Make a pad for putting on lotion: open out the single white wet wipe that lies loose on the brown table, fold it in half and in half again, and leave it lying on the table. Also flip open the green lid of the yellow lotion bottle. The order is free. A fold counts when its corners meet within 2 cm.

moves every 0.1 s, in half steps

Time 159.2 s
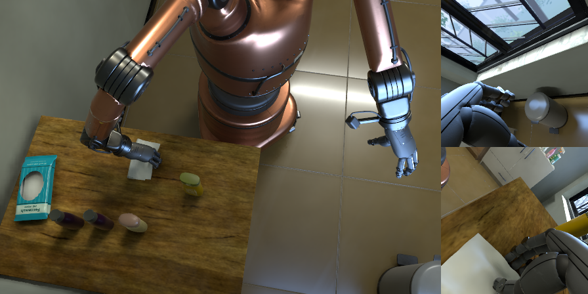C569 R437777349506600499598494479023t513522604i518558606m503558605r489559602e445667356 L591708325500600500442500582081t513510603i518411604m503411605r489410602e556625410

R500504500
Rt499499500
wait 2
R498504502t500501500i500497499r500494500
R496504502t500505499i499495499m500499500
R494502502500500498500t500503501i500495500m500496501r500496500
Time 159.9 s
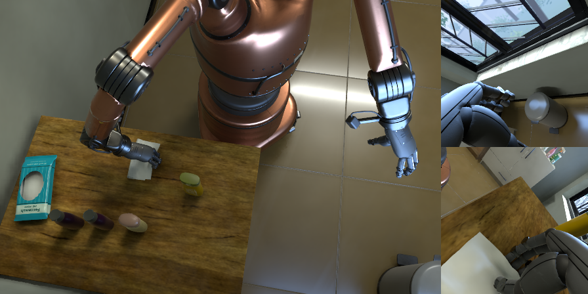C569 R437777349506600499598494479021t513523604i518556605m503558605r489555603e445667356 L591708325500600500442500582081t513510603i518411604m503411605r489410602e556625410

R494502502500500496500m500496500r500496500
R494502502499500492500t500501501i500496500m500495500
R494502504497500490500t499503501i500495500m500494500r500494500
R492502503497500488500t499503500i500495500r500494500
R492502501497500486500t499503500i500495500m500495500r500494500
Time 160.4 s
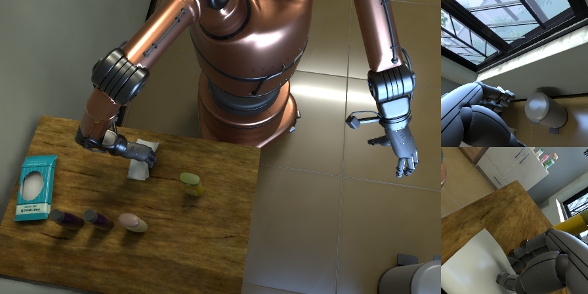C569 R435777349513599497597487479007t513530604i518549605m503550606r489548603e441670358 L591708325500600500442500582081t513510603i518411604m503411605r489410602e556625410

R494502502499500490500t500504500i500495500m500494500r500494499
Ri500495500m500494500r500494499
R500500500t500502501i500495500m500494500r500494500
Rt500503501i500494499m500494500r500495500
Rt500504500i500494498m500494499
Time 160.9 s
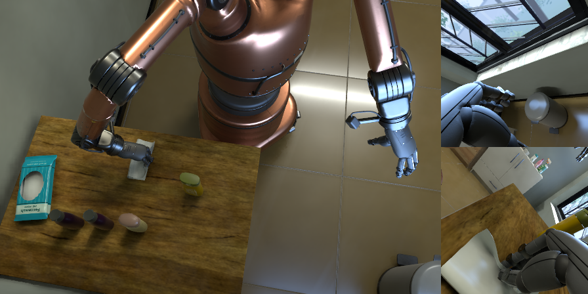C569 R434777349517599497596483479000t513533605i518544606m503543606r489540602e440672359 L591708325500600500442500582081t513510603i518411604m503411605r489410602e556625410

Rt500506500
Rt500507499i499497499m500498499
Rt500509497i499494498m501497498
Rt501515495i498489496m501494498
Rt501517494i498488495m501493497
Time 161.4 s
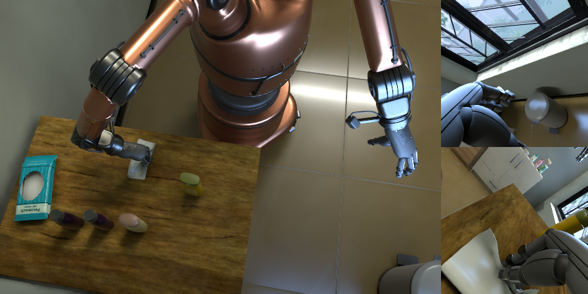C569 R434777349517599497596483479000t513535606i518542606m503540606r489538602e440672359 L591708325500600500442500582081t513510603i518411604m503411605r489410602e556625410

hold
hold
Ri500488495
hold
Rt502519493i500486495m501494497
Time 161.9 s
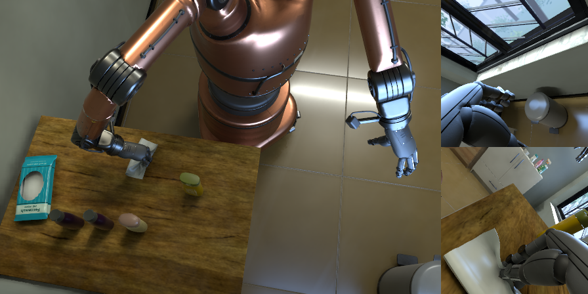C569 R435777349517598496596483479000t513536605i518543606m503539606r489538602e440672359 L591708325500600500442500582081t513510603i518411604m503411605r489410602e556625410

R500496502502500504500t502521491i498486493m501493496
R500492502501500508500t502522491i498485494
R498488500503500514500
R496486500503500516500
R494488500505500520500m501497498
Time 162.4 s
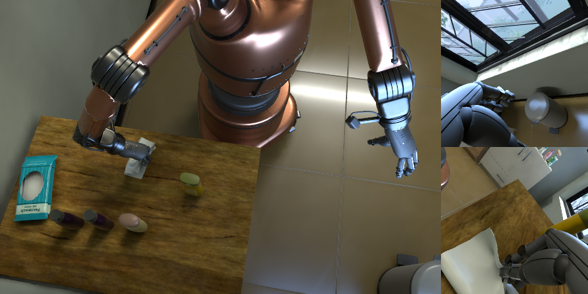C569 R433774349506600499598494479000t513538605i519542606m503536604r489538602e443666357 L591708325500600500442500582081t513510603i518411604m503411605r489410602e556625410

R492492499504500522500
R492494499504500522500
R492496501505500520500
R496498500503500512500
hold
